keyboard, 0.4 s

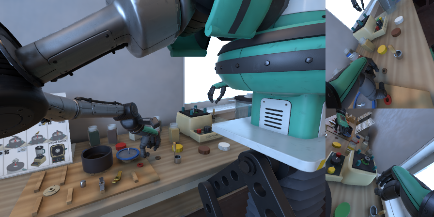R 305 193 942, -26 96 2, -96 -26 6, 10, tips 15 35 124, 21 59 125, 4 60 125, -12 60 122, -27 62 109. L -55 320 562, -1 100 0, -54 0 -84, 20, tips 17 -23 107, 17 -71 107, 7 -44 74, -10 -41 66, -21 -39 60. Base. Camera 343, -1 24 97, 100 3 0

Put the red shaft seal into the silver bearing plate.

L> a11 r2 s11 e15
